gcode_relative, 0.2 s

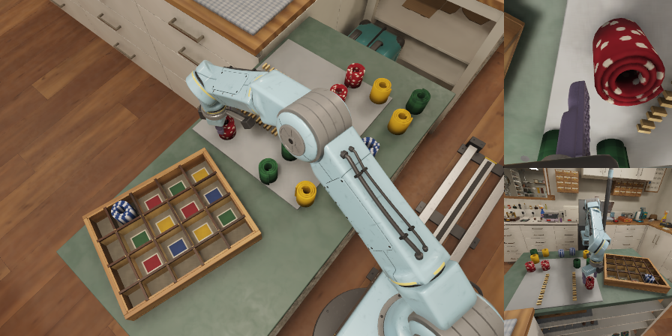R 721 -98 78, 0 0 -100, 47 -88 0, 66. Base. Camera 259 210 910, 34 -29 -89, -75 -66 -7

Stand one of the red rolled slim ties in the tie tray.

G91 G1 X0.9 Y-2.0 Z-9.1
